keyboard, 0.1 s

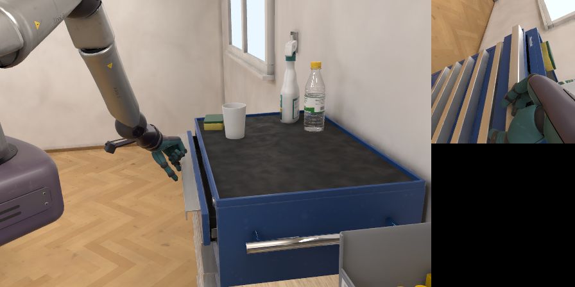R -133 441 1074, 42 91 5, 12 -11 99, 23, tips 15 20 125, 15 73 125, 7 44 74, -10 40 66, -22 39 60. Camera 445, -1 32 95, 100 4 0

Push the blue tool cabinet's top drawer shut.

> d2 z2
